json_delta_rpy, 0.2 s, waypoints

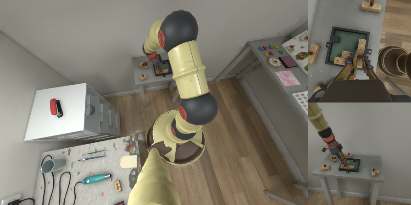R 568 -124 60, 0 -36 -93, -100 1 0, 15. Camera 29 169 817, 33 -14 -93, -39 -92 0

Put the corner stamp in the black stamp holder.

{"arm": {"position": {"x": -0.5, "y": 2.2, "z": -3.5}, "rotation": {"roll": 0.0, "pitch": -0.1, "yaw": 0.1}, "grip": 0.00}}
